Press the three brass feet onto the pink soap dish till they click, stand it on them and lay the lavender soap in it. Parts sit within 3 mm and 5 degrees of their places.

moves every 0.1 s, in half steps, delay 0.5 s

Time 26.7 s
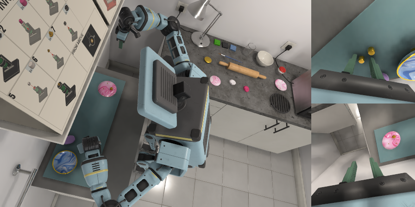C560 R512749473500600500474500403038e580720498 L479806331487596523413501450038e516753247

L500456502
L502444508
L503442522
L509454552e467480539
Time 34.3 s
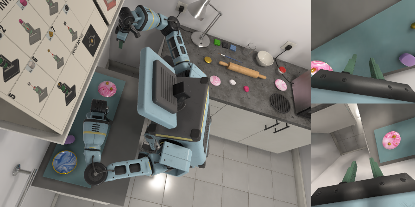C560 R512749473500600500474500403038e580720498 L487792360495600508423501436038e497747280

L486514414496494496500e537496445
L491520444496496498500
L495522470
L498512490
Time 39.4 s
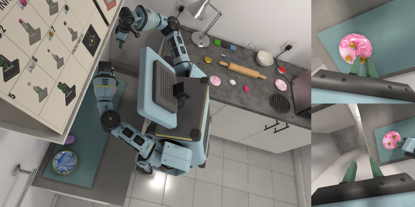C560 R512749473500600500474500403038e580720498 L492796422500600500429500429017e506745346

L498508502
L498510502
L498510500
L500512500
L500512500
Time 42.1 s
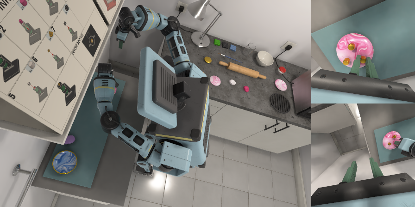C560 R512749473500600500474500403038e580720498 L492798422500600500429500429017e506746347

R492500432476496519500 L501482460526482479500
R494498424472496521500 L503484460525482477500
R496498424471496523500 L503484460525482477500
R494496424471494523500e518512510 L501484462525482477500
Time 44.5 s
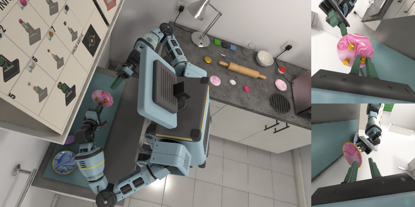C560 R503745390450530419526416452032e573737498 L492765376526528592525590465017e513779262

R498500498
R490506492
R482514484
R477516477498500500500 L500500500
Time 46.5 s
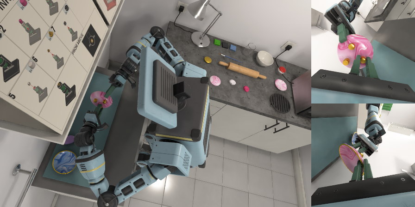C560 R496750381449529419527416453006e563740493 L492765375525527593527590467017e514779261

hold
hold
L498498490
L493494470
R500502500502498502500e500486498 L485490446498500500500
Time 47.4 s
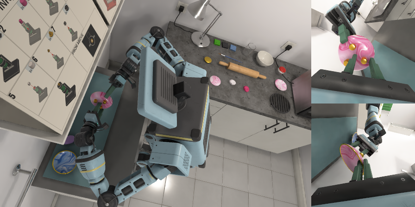C560 R496750381449529419527415454005e562740493 L492764375525526593527591468038e514779261

R496524496530486513500 L465526477466494505500
R496524496530486513500 L466528481464494505500
R496524496532486513500 L467530479462494505500
R496524496532486513500 L465530479464494505500
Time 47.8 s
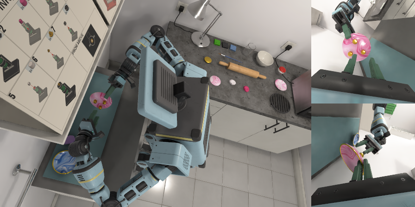C560 R496752380451533419531420449005e562736492 L487763361524531592526589463039e517774253

R494524496532486513500 L465530479464494505500
R494526498532484513500 L465530479462494507500
R494524498532484513500e483472476 L465528479462494507500
R494524498532486513500e481472474 L467526479464494505500e479472523
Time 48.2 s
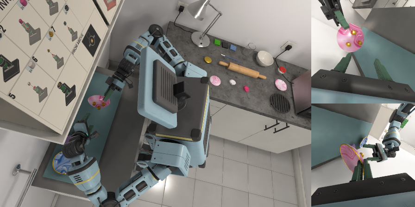C560 R495758379457549424547441435005e557731487 L478769354518557580526576440068e513766255

R494522498532486513500e483478476 L467526475464494505500
R492522498532486513500e481476470 L465524475464494507500
R492524498532486513500 L465526477464494507500
R494524498532484513500 L465526477464494505500
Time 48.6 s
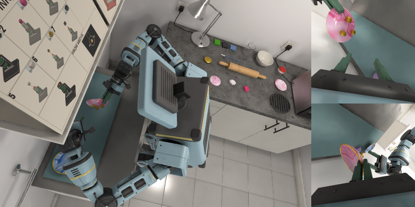C560 R493763379459561432558460429005e554729484 L472775350513576564526560424068e509762258

R494522498530484513500 L467528477462494505500
R492522500530486515500 L467532479464494505500
R492520500532486515500 L470536481466494505500
R492520498532486513500 L476540483472496505500
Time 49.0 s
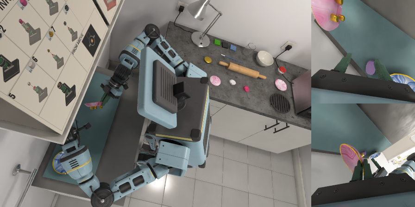C560 R492769378459574446570488430005e549722476 L463782344507592538528535411068e503756266

R492520498532486513500 L484538488482498504500
R492520498532484513500 L492528494492498502500
R492520498532484513500 L498512498
R492518500532486513500e489474456
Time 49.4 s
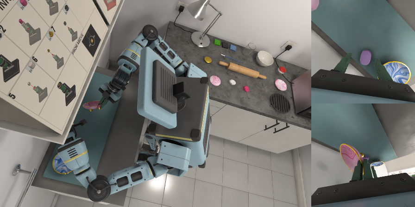C560 R490774378457580458577509437005e546719471 L457787340503599515531514406068e500753272

R492518498532486513500e489476454
R492520498532486513500
R492524498532486515500
R490530498530486515500
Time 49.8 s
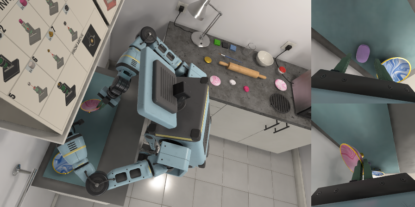C560 R488779378452584476582534454005e541714460 L453795337501600500533500406068e499754276

R490538498530486513500
R492546498526488509500
R496552498516492508500
R498542500508496504500
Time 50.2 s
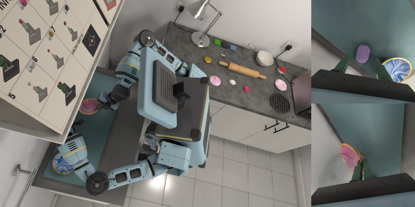C560 R486784378445583491582551474005e538710450 L453795337500600500533500406068e499754276

R500522502
R502506500
hold
R500500500
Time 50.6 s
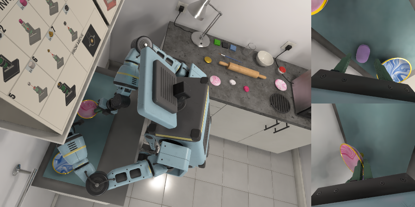C560 R484792377439579502579561492005e536712442 L453795337500600500533500406068e499754276

hold
hold
R500502500498500504500
R500506500498500506500
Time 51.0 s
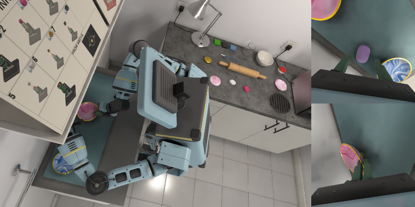C560 R484798377438578503578562496005e534715440 L453795337500600500533500406068e499754276

R500510500498500508500
R500510500498500508500
R500510500498500506500
R500510500496500506500
R500510500496500508500
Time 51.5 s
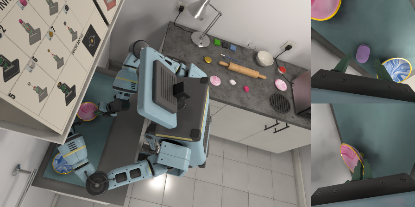C560 R484798377437578503577563495005e534716440 L453795337500600501533500406068e499754276

R500508500498500508500
hold
R500504500498500502521
hold
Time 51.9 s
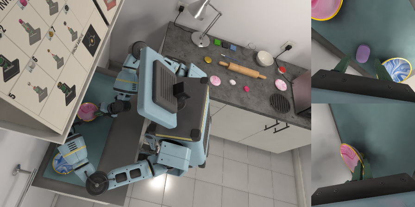C560 R484801377433574502574567495005e533718440 L453795337500600501533500406068e499754276

hold
hold
R502498500
R512486498
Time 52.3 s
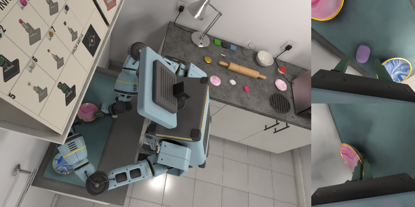C560 R484802377430571501571570493005e532720440 L453795337500600501533500406068e499754276

R524474499
R534466509500502496500
R539464523500508492500
R535470541498514486500
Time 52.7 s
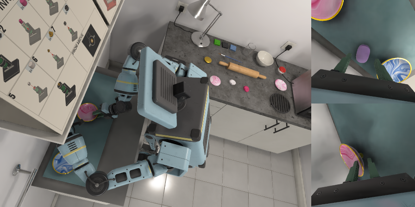C560 R484803377429571500571570493026e532720440 L453795337500600501533500406068e499754276

R527480555496518480500
R521482564495522476500
R522482566495522474500
R524480567495522476500
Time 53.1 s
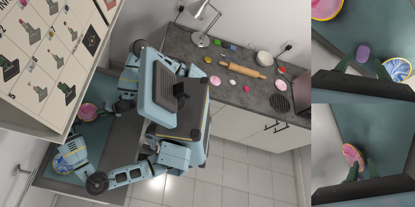C560 R491796380431573502572568491026e535714443 L453795337500600501533500406068e499754276

R524482569495522476500
R522482566495522476500e535486547
R519484558495520478500
R515490542498514484500
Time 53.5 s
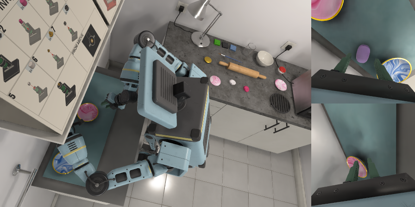C560 R496792391443582508579557479026e539710452 L453795337500600501533500406068e499754276

R511494528500510490500
R504496514
R500498504500502498500
R500500500
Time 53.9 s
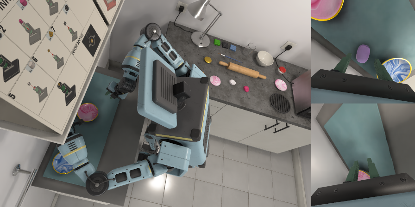C560 R501788406460591512583541463026e547707464 L453795337500600501533500406068e499754276

hold
L500504500
L502522498
L502542496
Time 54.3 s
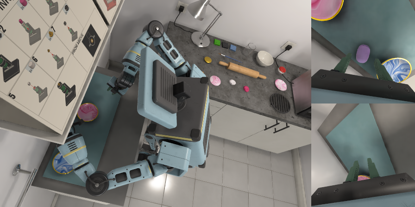C560 R503786411467594513583535457026e551707469 L453795337500600501533500406068e499754276

L502548496498498500500
L502540498
L502524500
hold
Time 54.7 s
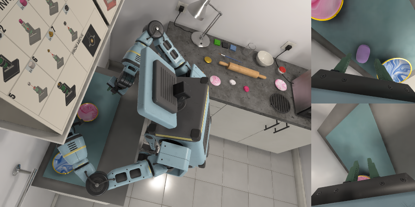C560 R503786411468594513583535457026e551707469 L453797337500600501533500406068e499755276

hold
L500500500500500500460
L500500500500500500460
L500500500500500500460
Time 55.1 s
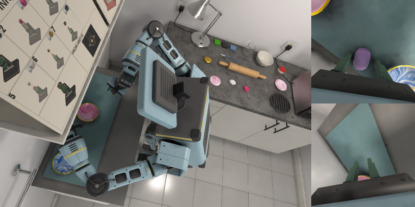C560 R503786411468594514583535457026e551707469 L453805336500600500534499406068e500758275

L500500500500500500460
R502498502500500500512 L500496500500500500490
R504484518500506500500 L500480500500500500490
R509470536500510500500 L500462500500500500490
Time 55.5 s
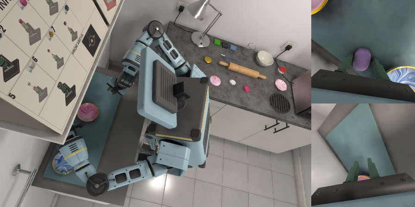C560 R503786411468594514583535457026e551707469 L453806336500600500534500406051e500759275

R511476538500510500500 L502448502500502500500
R509492528500508500500 L504444510500504500500
R504500514 L515452536500514500500
R502500504500502500500 L527466561500524500500
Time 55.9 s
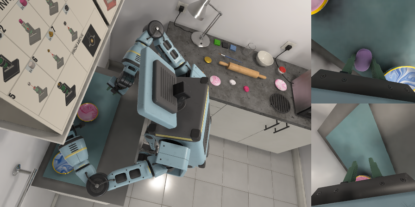C560 R503785412468594514583535456038e552706470 L453804336500600500534500406043e500758275

L536480577500530500500e485472544
L540490583500534500500e487470546
L540494587500534500500e487488560
L538500591500534500500e490498568
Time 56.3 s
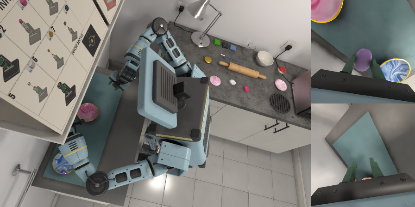C560 R505782418469594516580535451038e556706475 L455793340500600500529500404043e498753278

L538508589502534500500
L538512583502532500500
R500500500 L529520561500524500500
L517524540500516500500
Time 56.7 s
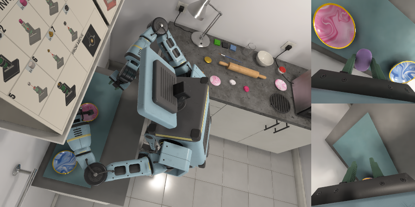C560 R505782419469594516580535451038e556705475 L463790358500600500505500400043e495749289

L508518520
L502508506
hold
hold
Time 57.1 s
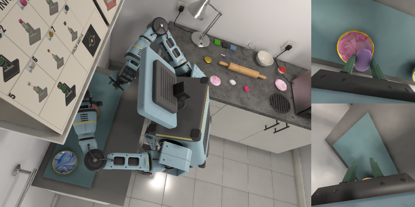C560 R505782419469594516580535451038e556705475 L470792374500600500483500401043e494749300

hold
L508510504
L514520506
L510522504500502500500
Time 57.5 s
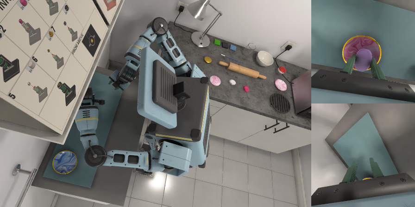C560 R505782419469594516580535451038e556705475 L472795378500600500478500402043e494751305

L504520502
L502516500
L500508500500500500515
L500502500
hold
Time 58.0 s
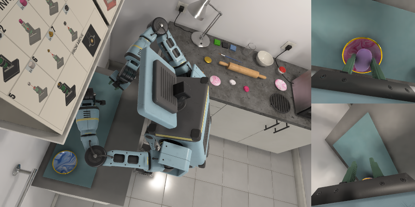C560 R505782419469594516580535451038e556705475 L474798379500600500478500402043e494753305

hold
L500496500
L500476498
L500450498500500500540
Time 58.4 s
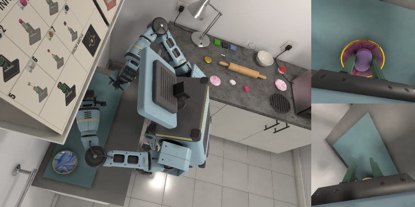C560 R505782419469594516580535451038e556705475 L474801379500600500478500402056e495754305

L498422498500500500540
L500406498500500500540e498434502
L500418498e500432500
L498444498e502450500
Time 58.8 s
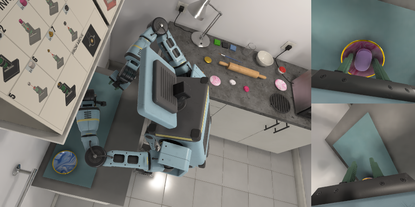C560 R505782419469594516580535451038e556705475 L474800379500600500478500402058e495754305

L498472500e502472502
Le500494504
hold
hold
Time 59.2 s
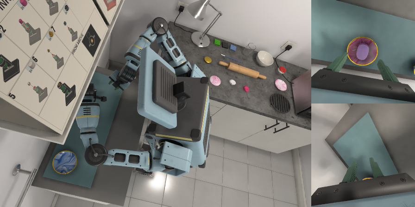C560 R505782419469594516580535451038e556705475 L474782378499600500478500403096e494744305

hold
hold
hold
hold
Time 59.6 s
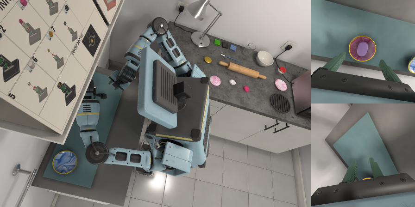C560 R505782419469594516580535451038e556706475 L474777378500600500478500402100e494738305

hold
hold
hold
hold
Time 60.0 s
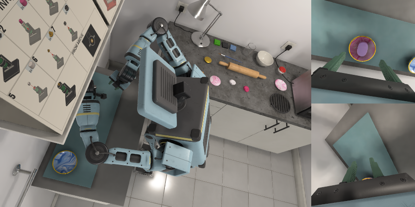C560 R505782419469594516580535451038e556705475 L474777378500600500478500402100e494738305

hold
hold
hold
hold
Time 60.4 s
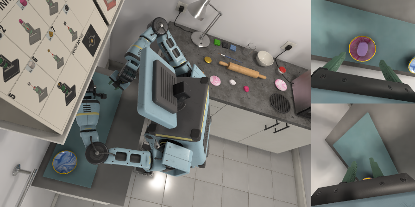C560 R505782419469594516580535451038e556705475 L474777378500600500478500402100e494738305

done
